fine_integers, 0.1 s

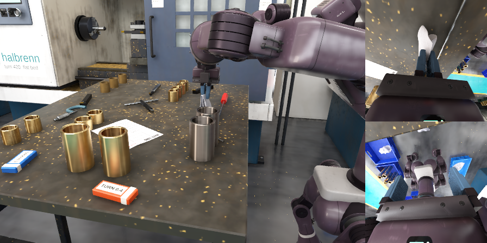R 453 -77 199, 0 0 -100, 0 -100 0, 94. L 687 21 90, 1 0 -100, -100 -1 -1, 7. Camera 548 982 373, 22 -90 -38, -97 -23 -1
45264,-7741,19898,31416,14,3,9400,68669,2099,8974,-22263,22134,-87,677

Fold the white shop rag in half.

45266,-7744,19884,31419,7,1,9400,69272,2098,8471,-22657,22526,782,645
